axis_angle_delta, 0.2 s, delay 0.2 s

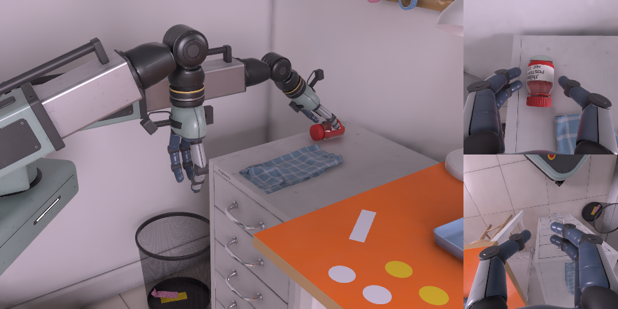R 452 150 801, 0 0 -100, -63 78 -1, 30, tips 0 -24 145, 12 23 146, -12 23 147. L 678 695 717, 53 46 -71, 66 -75 0, 57, tips 0 37 145, 12 -38 146, -12 -38 146. Camera 700 -689 1271, -18 88 -44, 98 20 0

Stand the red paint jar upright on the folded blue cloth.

right position: 0.0 0.0 0.0; gripper: 3.0; thumb: 0.0 0.1 0.0; index: 0.0 0.0 0.0; middle: 0.0 0.0 0.0
left position: 1.2 1.2 -2.6; rotation: 0.04 -0.03 -1.00 1.0; gripper: 7.0; thumb: 0.0 0.7 0.0; index: 0.0 -0.4 0.0; middle: 0.0 -0.5 0.0
